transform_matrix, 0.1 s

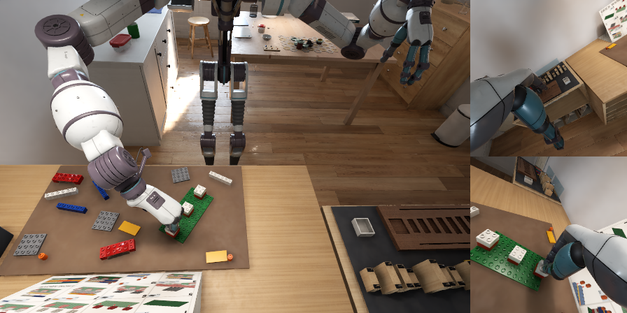R 820 -188 77, 1 -1 -100, 52 85 0, 0, tips 21 49 153, 26 64 155, 9 56 79. L 451 545 411, 0 0 -100, -100 0 0, 119, tips 21 13 152, 30 -130 154, 6 -130 154. Base. Camera 1140 -51 748, -66 9 -74, 6 100 6
right matrix: -0.851 0.525 0.007 0.820 0.525 0.851 -0.005 -0.188 -0.009 -0.001 -1.000 0.077; gripper: 0.000; thumb: 0.021 0.049 0.153; index: 0.026 0.064 0.155; middle: 0.009 0.056 0.079
left matrix: -0.001 -1.000 0.002 0.451 -1.000 0.001 -0.002 0.545 0.002 -0.002 -1.000 0.411; gripper: 0.119; thumb: 0.021 0.013 0.152; index: 0.030 -0.130 0.154; middle: 0.006 -0.130 0.154
base: 0.000 0.000 0.000

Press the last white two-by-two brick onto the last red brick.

right matrix: -0.854 0.520 0.002 0.819 0.520 0.854 0.002 -0.189 0.000 0.003 -1.000 0.076; thumb: 0.025 0.073 0.144; index: 0.031 0.036 0.143; middle: 0.009 0.056 0.080
left matrix: -0.001 -1.000 0.001 0.455 -1.000 0.001 -0.001 0.544 0.001 -0.001 -1.000 0.411
